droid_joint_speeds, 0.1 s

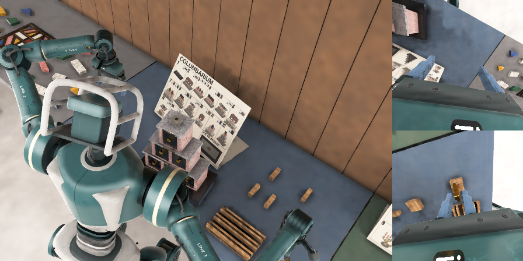R joints 93 131 -91 113 -92 92 -92, 141 -588 95, 0 -1 -100, -96 27 0, 24. L joints 134 48 -110 107 -59 95 50, 396 212 281, 0 0 -100, 10 99 0, 104. Torso joints 348. Base. Camera -486 -507 1308, 61 25 -75, 42 -91 4

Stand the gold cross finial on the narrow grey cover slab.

[-0.02, 0.00, -0.19, 0.00, -0.07, -0.19, 0.01, 0.78, 0.00, 0.00, 0.00, 0.00, 0.00, 0.00, 0.00, 0.06, 0.000, 0.000, 0.000, 0.00]
